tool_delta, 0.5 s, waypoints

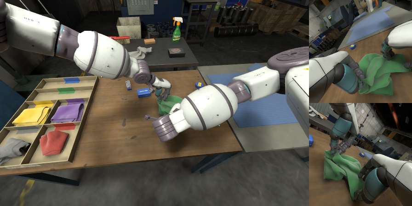R 131 573 365, 19 95 25, 57 -31 76, 40, tips 21 28 153, 30 89 155, 6 88 154. L 48 545 492, 0 100 0, -86 0 -51, 0, tips 22 -48 153, 31 -68 155, 6 -67 153. Base. Head -6 50. Camera 1408, 0 77 64, 100 0 0

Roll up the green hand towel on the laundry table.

R517479497500500500499t500500500i500500500m499500500 L500500500500500500500t502475489i498519492m500507496
